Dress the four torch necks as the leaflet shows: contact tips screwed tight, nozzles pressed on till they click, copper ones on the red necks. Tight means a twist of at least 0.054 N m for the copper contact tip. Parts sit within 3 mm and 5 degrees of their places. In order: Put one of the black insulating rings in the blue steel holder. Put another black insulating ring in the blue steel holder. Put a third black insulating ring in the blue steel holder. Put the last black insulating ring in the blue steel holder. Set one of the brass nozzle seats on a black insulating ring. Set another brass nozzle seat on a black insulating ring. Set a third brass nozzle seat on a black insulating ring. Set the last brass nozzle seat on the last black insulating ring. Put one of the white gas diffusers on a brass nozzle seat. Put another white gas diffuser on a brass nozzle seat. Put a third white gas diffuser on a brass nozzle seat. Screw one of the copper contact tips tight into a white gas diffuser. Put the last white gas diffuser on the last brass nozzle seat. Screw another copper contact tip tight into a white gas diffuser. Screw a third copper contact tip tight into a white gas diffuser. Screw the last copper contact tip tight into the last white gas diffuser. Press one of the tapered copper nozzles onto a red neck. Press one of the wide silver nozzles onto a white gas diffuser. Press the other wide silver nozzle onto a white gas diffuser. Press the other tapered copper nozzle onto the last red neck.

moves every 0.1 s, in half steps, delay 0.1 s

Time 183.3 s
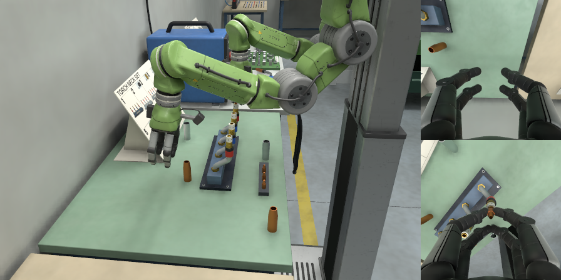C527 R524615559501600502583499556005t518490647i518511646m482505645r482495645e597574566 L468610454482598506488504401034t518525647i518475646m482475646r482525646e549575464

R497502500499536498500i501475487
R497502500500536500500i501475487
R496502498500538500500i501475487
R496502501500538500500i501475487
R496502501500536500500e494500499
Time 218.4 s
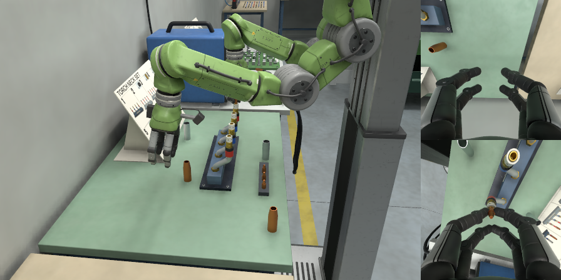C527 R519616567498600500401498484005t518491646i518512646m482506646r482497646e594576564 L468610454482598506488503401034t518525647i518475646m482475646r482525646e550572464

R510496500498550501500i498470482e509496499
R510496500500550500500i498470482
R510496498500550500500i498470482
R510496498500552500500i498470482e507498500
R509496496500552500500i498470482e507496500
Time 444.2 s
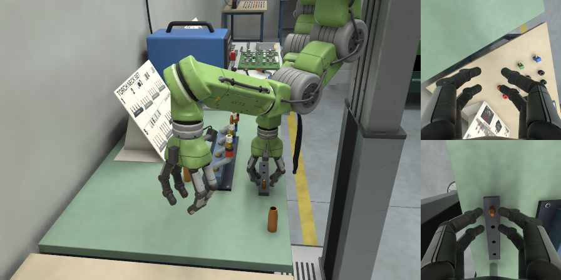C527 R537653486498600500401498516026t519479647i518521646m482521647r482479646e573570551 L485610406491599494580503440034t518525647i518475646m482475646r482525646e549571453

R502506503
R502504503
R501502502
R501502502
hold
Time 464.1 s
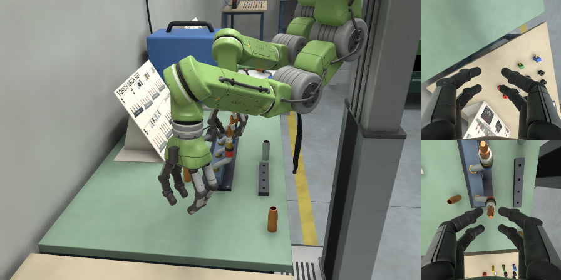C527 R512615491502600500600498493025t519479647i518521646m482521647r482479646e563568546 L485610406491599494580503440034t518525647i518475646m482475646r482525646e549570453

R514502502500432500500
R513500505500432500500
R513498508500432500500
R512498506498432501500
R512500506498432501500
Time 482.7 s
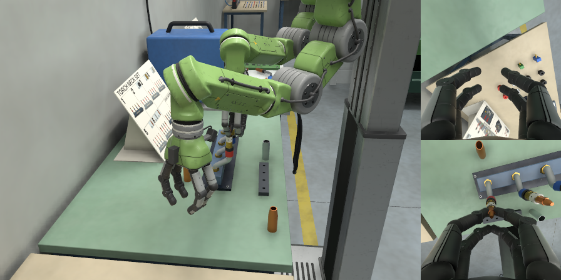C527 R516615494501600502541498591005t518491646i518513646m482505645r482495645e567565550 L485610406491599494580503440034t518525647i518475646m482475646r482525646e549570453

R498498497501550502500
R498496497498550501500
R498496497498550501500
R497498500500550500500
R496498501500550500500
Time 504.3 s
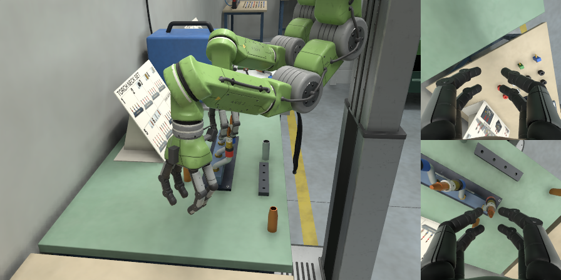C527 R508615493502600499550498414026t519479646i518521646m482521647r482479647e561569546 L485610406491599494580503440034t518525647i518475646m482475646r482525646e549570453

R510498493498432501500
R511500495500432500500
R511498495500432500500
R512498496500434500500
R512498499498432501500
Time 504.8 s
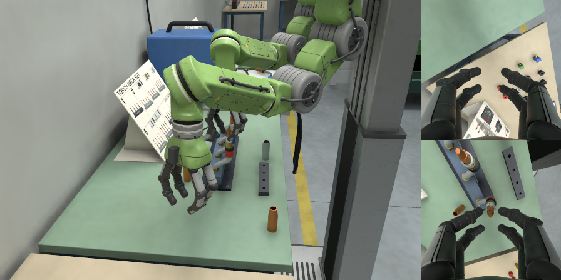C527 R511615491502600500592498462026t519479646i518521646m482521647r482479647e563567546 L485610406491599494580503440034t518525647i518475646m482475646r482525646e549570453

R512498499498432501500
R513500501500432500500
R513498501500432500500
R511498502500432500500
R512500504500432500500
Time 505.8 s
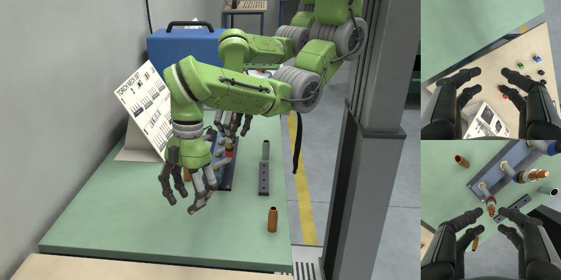C527 R516615493501600502564498577026t519479646i518521646m482521647r482479647e567562549 L485610406491599494580503440034t518525647i518475646m482475646r482525646e549570453

R503500505500466500500
R504498502500480500500
R503498500500492500500
hold
R502500503
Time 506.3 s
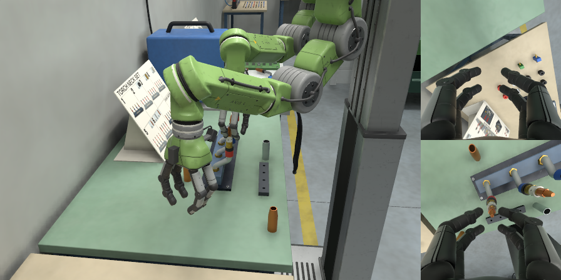C527 R516615494501600502545498589026t519479646i518521646m482521647r482479647e567561550 L485610406491599494580503440034t518525647i518475646m482475646r482525646e549570453

hold
R502498503
hold
R502496503
hold
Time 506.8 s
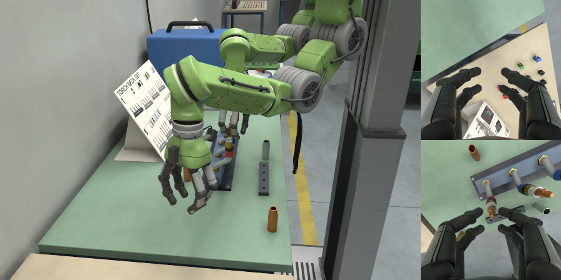C527 R516615494501600502545498589026t519479646i518521646m482521647r482479647e567561550 L485610406491599494580503440034t518525647i518475646m482475646r482525646e549570453

R502498503t500504500i500496500m500494499r500505500
hold
Rt500504500i500496500m500494500r500505500
Rt500504500i500496500m500495500r500505500
Rt500504500i500496500m500496500r500505500
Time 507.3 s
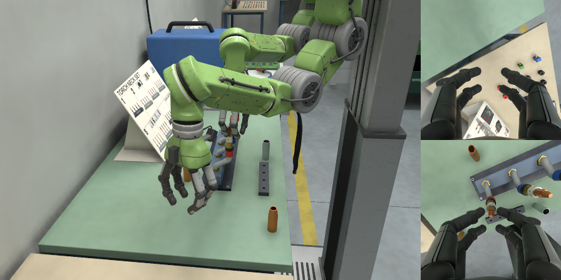C527 R516615495501600502545498589018t519483646i518517646m482515647r482484647e567561550 L485610406491599494580503440034t518525647i518475646m482475646r482525646e549570453

Rt500504500i500496500m500495500r500505500
Rt500504500i500495500m500495500r500505500
Rt500504500i500496500m500495500r500505500
Rt500502500i500501500m500495500r500505500
Rt500499500i500501500m500495500r500505500
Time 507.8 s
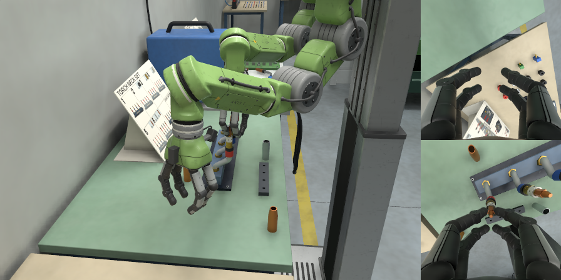C527 R516615495501600502545498589009t519488647i518513647m482508647r482491647e567561550 L485610406491599494580503440034t518525647i518475646m482475646r482525646e549570453

Rt500505498i500492497m500494497r500506497
Rt500514494i500479491m500483490r500517490
Rt500521489i500469483m500473482r500527482
Rt500522488i500468482m500472481r500529481
R503498500500504500500m500472482r500528482
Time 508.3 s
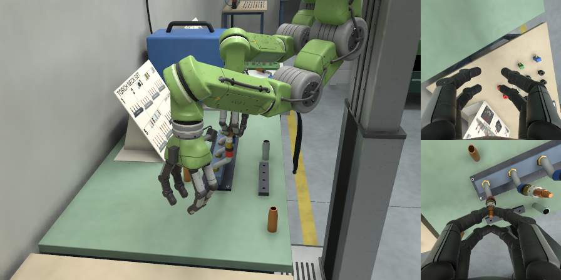C527 R516615495501600502545498589005t519490646i518511646m482505645r482495645e567561550 L485610406491599494580503440034t518525647i518475646m482475646r482525646e549570453

R502498499500510500500
R500498497500518500500
R500500497498528501500
R498500497500536503500
R498498497500540500500
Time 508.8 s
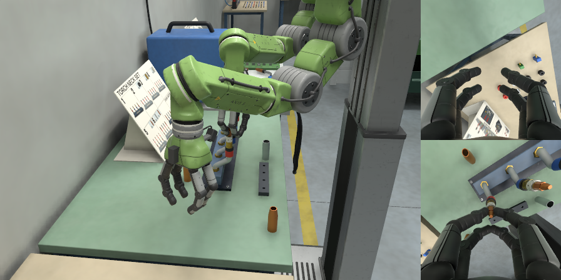C527 R515615494501600501563498578005t519490646i518511646m482505645r482495645e567562549 L485610407491599494580503440034t518525647i518475646m482475646r482525646e549570453

R496498498500544500500
R496498498500546500500
R496498498500546500500
R496498498500544500500
R496498501500544500500
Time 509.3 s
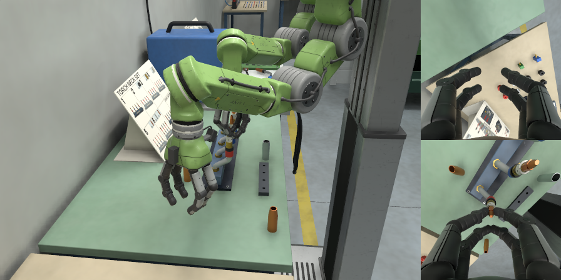C527 R514615492502600501589498545005t519490646i518511646m482505645r482495645e565564548 L485610406491599494580503440034t518525647i518475646m482475646r482525646e549570453

R494498499500546500500
R494498499501546502500
R496498501501544502500
R496498501498544501500
R496498501498546501500
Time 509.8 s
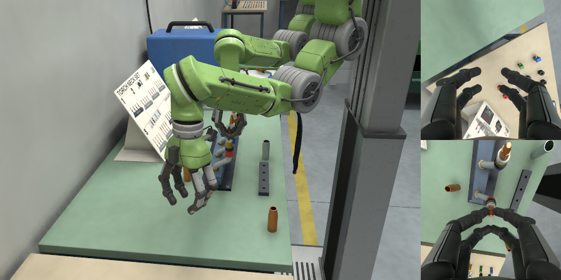C527 R512615491502600500600498503005t519490646i518511646m482505645r482495645e564566547 L485610406491599494580503440034t518525647i518475646m482475646r482525646e549570453

R496498501500546500500
R495500503500544500500
R495500503500544500500
R496500505500544500500
R496500505500546500500
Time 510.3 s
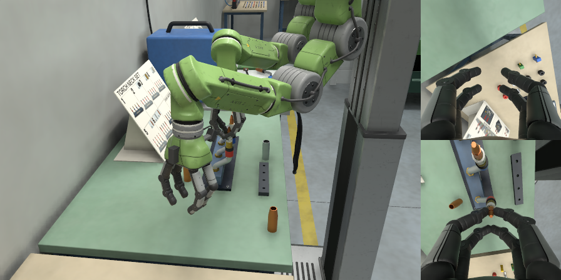C527 R510615491502600500592498461005t519490646i518511646m482505645r482495645e562568546 L485610406491599494580503440034t518525647i518475646m482475646r482525646e549570453

R496500505500546500500
R497500507500544500500
R497500507500544500500
R497500507501544502500
R497500507501546502500
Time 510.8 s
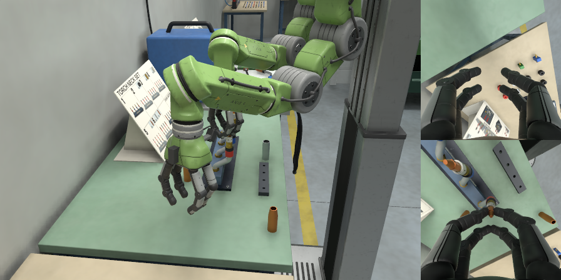C527 R509615492502600499567498426005t519490646i518511646m482505645r482495645e562569546 L485610406491599494580503440034t518525647i518475646m482475646r482525646e549570453

R497500507500546500500
R499498508500544500500
R499498508500544500500
R501498509500546500500
R501498509500546500500
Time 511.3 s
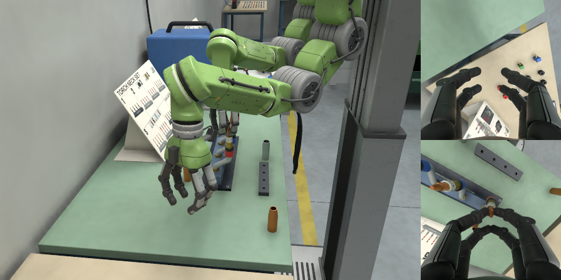C527 R507615494501600499530498405005t519490646i518511646m482505645r482495645e561571547 L485610406491599494580503440034t518525647i518475646m482475646r482525646e549570453

R501498509500544500500e502500503
R501498509500544500500
R502500510500546500500
R504500509500546500500
R504498509501544502500
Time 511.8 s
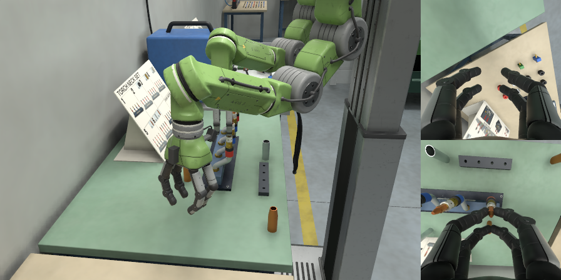C527 R507615496501600498487498401005t519490646i518511646m482505645r482495645e562573548 L485610406491599494580503440034t518525647i518475646m482475646r482525646e549570453

R507500510500544500500
R507500510500544500500
R506500508500544500500
R507500507500546500500
R507500507500546500500
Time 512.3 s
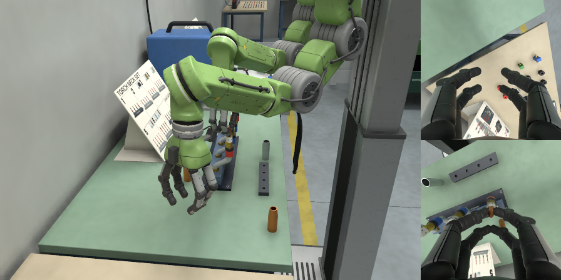C527 R507615498500600498447498415005t519490646i518511646m482505645r482495645e563575549 L485610406491599494580503440034t518525647i518475646m482475646r482525646e549570453

R507500507500544500500
R509498506500542500500
R507498507500538500500
R506500505500530500500
R506500505500522500500
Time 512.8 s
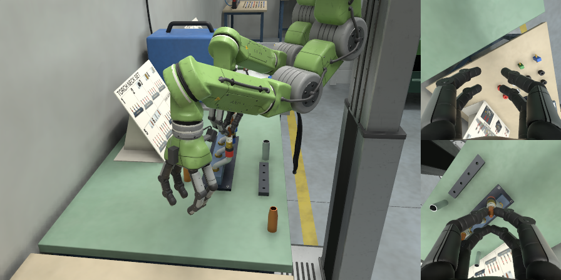C527 R508615499499600498420498441005t519490646i518511646m482505645r482495645e564577549 L485610406491599494580503440034t518525647i518475646m482475646r482525646e549570453

R505498504500514500500
hold
hold
R504500502500502500500t500524486i500464477m500468478r500532478
R502500503500504500500t500530481i500457469m500462470r500539470
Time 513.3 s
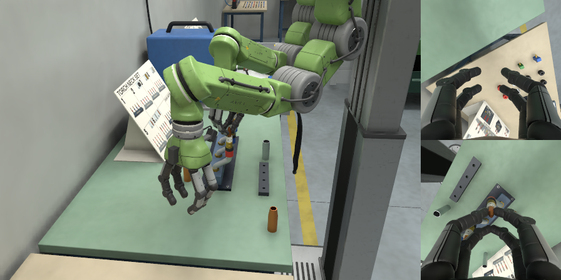C527 R508615499499600498416498446005t518490646i518511646m482504645r482495645e564577549 L485610406491599494580503440034t518525647i518475646m482475646r482525646e549570453

R503498505500508500500t500530480i500456467m500461468r500540468
R503498505500512500500
R503500505500514500500
R503500505500514500500
R505500507500516500500
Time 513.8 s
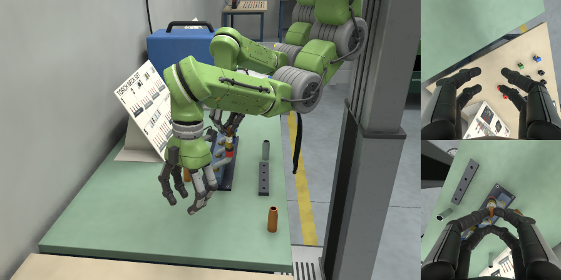C527 R509615500499600499411498455004t518491645i518512646m482504645r482495645e564577550 L485610406491599494580503440034t518525647i518475646m482475646r482525646e549570453

R505500507500516500500
R505500504500516500500
R505500504500516500500
R505500504500516500500
R505500504500514500500
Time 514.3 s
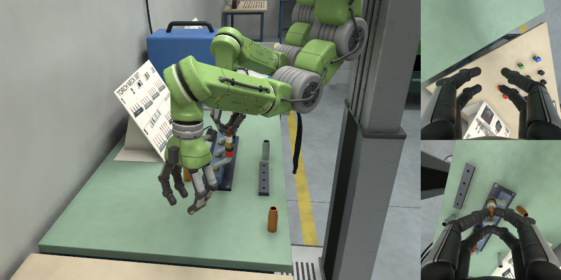C527 R509615500499600498405498469004t518491645i518512646m482504645r482495645e565578550 L485610406491599494580503440034t518525647i518475646m482475646r482525646e549570453

R503500505500510500500
R503500505502506499500
hold
R502500503501502502500
hold
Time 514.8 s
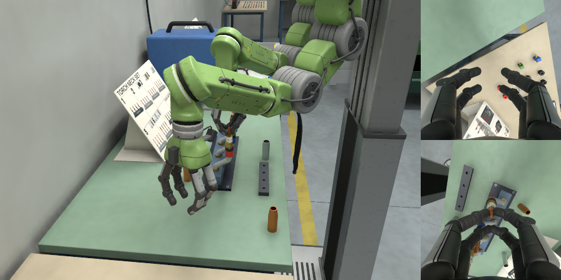C527 R510615500499600499403498474004t517491645i518512646m482504645r482495645e565578550 L485610406491599494580503440034t518525647i518475646m482475646r482525646e549570453

hold
R501500504500504500500t502530481i499456466
R502500506500506500500i499456466
R503500505500510500500i498456467
R503502505500512500500i498456467
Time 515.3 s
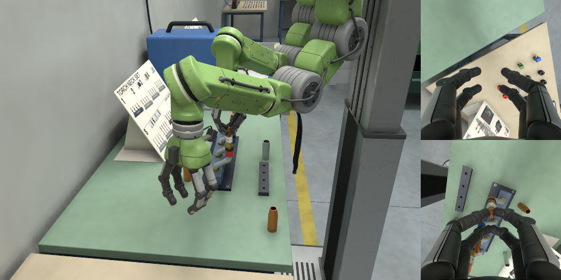C527 R510615500498600499403498478004t517491645i518512646m482504645r482495645e565579550 L485610406491599494580503440034t518525647i518475646m482475646r482525646e549570453

R505500507500516500500i498456467
R505500507500518500500i498456467
R503500505502516499500i498455466
R503500508502514499500i498455466
R503500508500512500500i498455466
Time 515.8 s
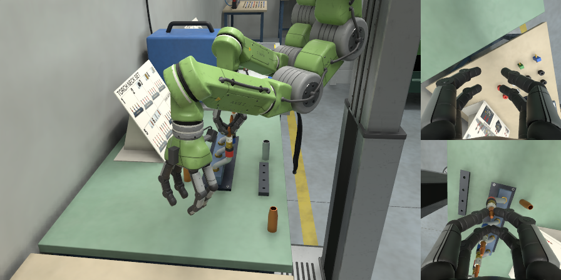C527 R510615500499600499400499490004t519491645i518511646m482504645r482495645e565579550 L485610406491599494580503440034t518525647i518475646m482475646r482525646e549570453

R503500508501510502500t500529481i498456466
Ri498456466
R502500510500502500500i498457467
Ri498457467
Rt499528482i498457466
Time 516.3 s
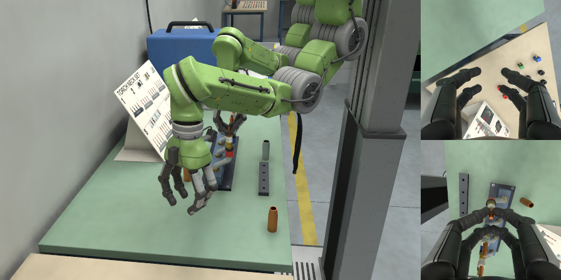C527 R510615500498600499400498495002t520492645i518510646m482504645r482495645e565579550 L485610406491599494580503440034t518525647i518475646m482475646r482525646e549570453

Rt499522487i498465477m500468478r500532478
Rt500508496i499487494m500488494r500512494
Rt500499500i500500501m500501500r500500501
Rt500499500i500501500r500499500
Rt499499500i500501500m500501500r500499500
Rt499499499i500501499m500501499r500498499
Rt499495500i500503499m500506500r500493500
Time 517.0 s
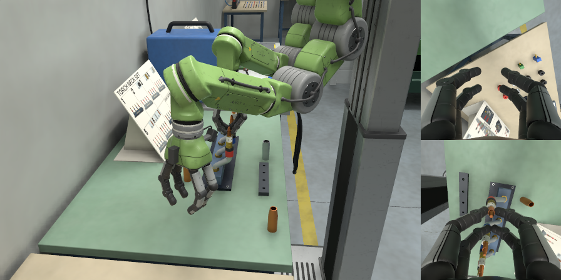C527 R511615501498600499400498495010t520488646i518515647m482507646r482493646e565579550 L485610407491599494580503440034t518525647i518475646m482475646r482525646e549570453

Rt499491500i500506499m500510500r500490500
Rt499490501i500507500m500510501r500490501
Rt499496501i500503500m500508501r500493501
hold
R503498500500494500500
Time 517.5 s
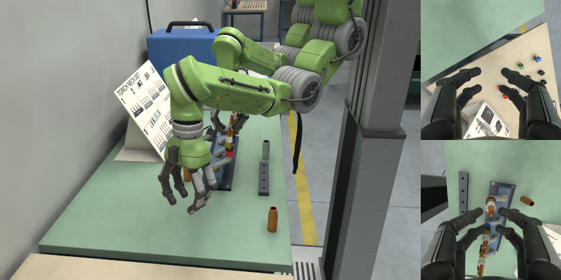C527 R510615501498600500400498495025t519479647i518521646m482518646r482482646e565579550 L485610406491599494580503440034t518525647i518475646m482475646r482525646e549570453

R501498502500488500500
R498498501500482500500r500499500
R498498501500476500500
R498498501498470501500
R498498501498468501500
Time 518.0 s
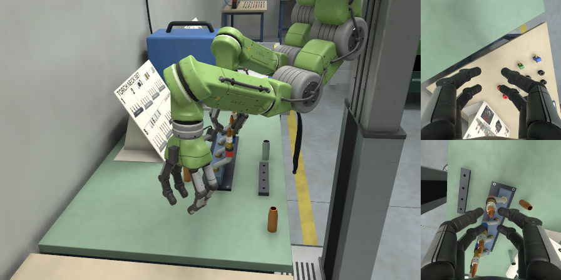C527 R510615500499600499402499479024t519480647i518520646m482519646r482481646e565578550 L485610406491599494580503440034t518525647i518475646m482475646r482525646e549570453

R498498501500466500500
R498500501500466500500
R497498500500468500500
R497498500500474500500
R500500500500480500500
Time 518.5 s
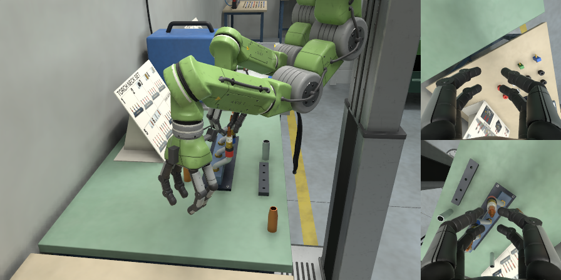C527 R509615500499600499413499450024t519480647i518520646m482519646r482481646e564577549 L485610406491599494580503440034t518525647i518475646m482475646r482525646e549570453

R500500500500486500500
R503500500
R503498500498498501500
hold
hold
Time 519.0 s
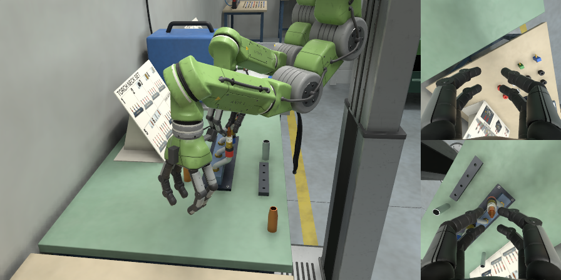C527 R508615499499600498418498443024t519480647i518520646m482519646r482481646e564577549 L485610406491599494580503440034t518525647i518475646m482475646r482525646e549570453

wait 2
R501500502
hold
R500498503
Rt500503500i500498500m500498500r500502500
Rt500505500i500496500m500496500r500505500
Rt500505500
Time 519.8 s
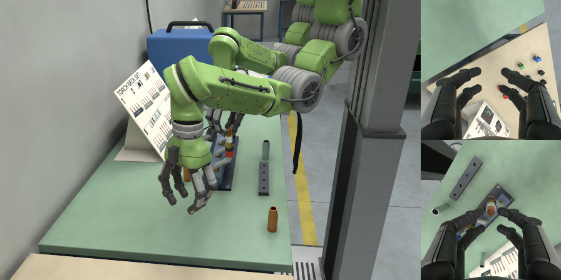C527 R508615499499600498418498443020t519483647i518519646m482518646r482482646e563577549 L485610406491599494580503440034t518525647i518475646m482475646r482525646e549570453

Rt500505500i500496500m500496500r500505500
Rt500505500i500496500m500496500r500505500
Rt500505500i500496500m500496500r500505500
Rt500505500i500496500m500496500r500505500
Rt500500499i500496500m500496500r500505500
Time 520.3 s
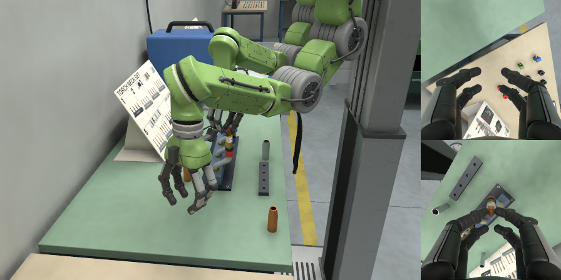C527 R508615499499600498418498443009t519489647i518514647m482512646r482489647e564577549 L485610406491599494580503440034t518525647i518475646m482475646r482525646e549570453

Rt500500499i500501500m500496500r500505500
Rm500496500r500505500
Rm500496500r500504500
Rm500496500
Rt500506498i500491497m500492497r500509496
Rt500519491i500473487m500475485r500526484
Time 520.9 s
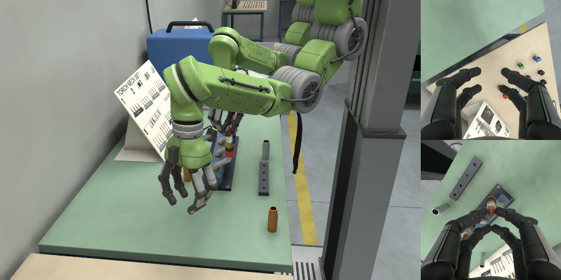C527 R508615499499600498418498443008t519489646i518513646m482507647r482495647e564577549 L485610406491599494580503440034t518525647i518475646m482475646r482525646e549570453

Rt500529482i500459473m500462470r500540469
R501498502500502500500t500531479i500457468m500459466r500542464
R501498502500506500500t500531479m500459467r500542465
R503498500501510502500i500458469
R504498502501512502500
R504498502500516500500
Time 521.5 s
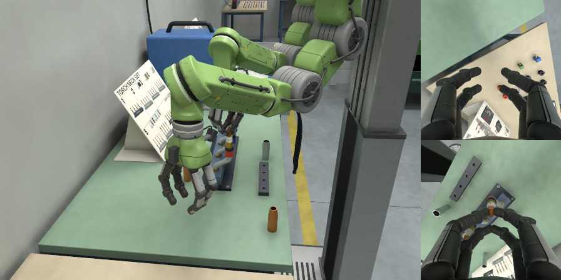C527 R508615500499600499415498447004t519491645i518511645m482505645r482496646e564577549 L485610406491599494580503440034t518525647i518475646m482475646r482525646e549570453

R504498502499518498500
R504498502500518500500e502496503
R505498504498520501500
R505498504498520501500
R504500502500518500500
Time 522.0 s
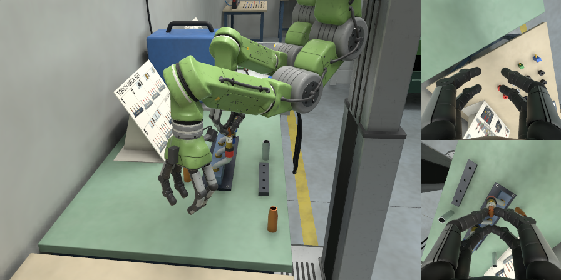C527 R509615500499600499407498462004t518491645i518511645m482505645r482496646e564578550 L485610406491599494580503440034t518525647i518475646m482475646r482525646e549570453

R504500502500518500500
R504498502500516500500
R504498502500512500500
R504498502500508500500
hold
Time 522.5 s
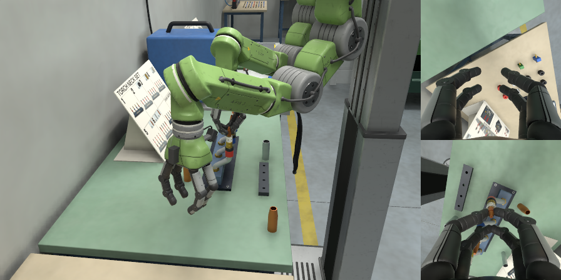C527 R510615500499600499403498474004t517491645i518511645m482505645r482496646e565578550 L485610406491599494580503440034t518525647i518475646m482475646r482525646e549570453

hold
hold
R502498503
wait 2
Rt501516492i499476488m500477487r500524486
Rt500501500i500499500m500499500r500501500
Rt500499500i500501500m500501500r500499500
R503498505t500499500i500501500m500501500r500499500
R502498503500502500500t500498499i500501499m500501499r500499499
Rt500498499i500501499m500502499r500498499
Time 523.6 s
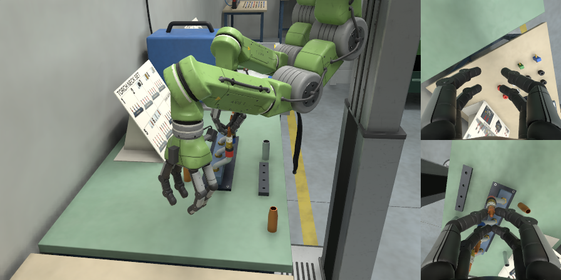C527 R510615501499600499403498476010t516489646i518515647m482508646r482494646e565578550 L485610406491599494580503440034t518525647i518475646m482475646r482525646e549570453

Rt501490500i500508500m500510500r500488500
Ri500510500m500511501r500486500
Rt502494501i500507501m500510501r500488501
Rt501498501i500501501m500506501
hold
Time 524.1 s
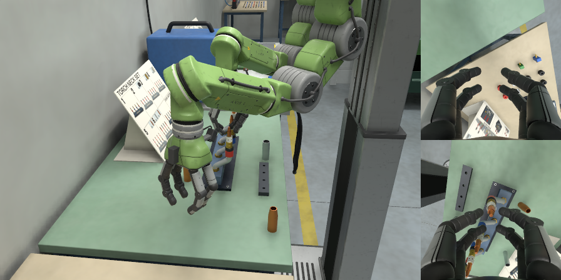C527 R510615500499600499403499476028t518479646i518523646m482519646r482481646e565578550 L485610406491599494580503440034t518525647i518475646m482475646r482525646e549570453

Ri500498500
hold
hold
R503490500
R503480500
R503470500
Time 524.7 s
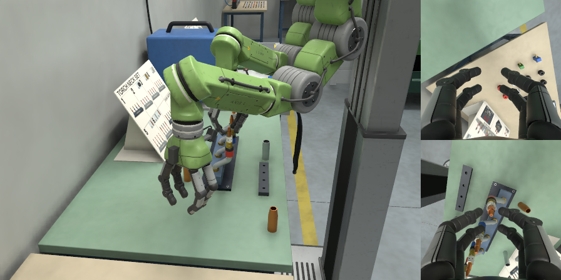C527 R510614500499600499403498476026t518479647i518521647m482521647r482480647e564577550 L485610406491599494580503440034t518525647i518475646m482475646r482525646e549570453

R504464502e499470498
R501460502500498500500e499460498
R492458503500494500500t500497500i500502500m500503500r500497500e492458496
R473468504500484500500t500492500i500508500m500509500r500491500e482464491
R456482504500474500500t500490500i500510500m500510500r500490500e471468486
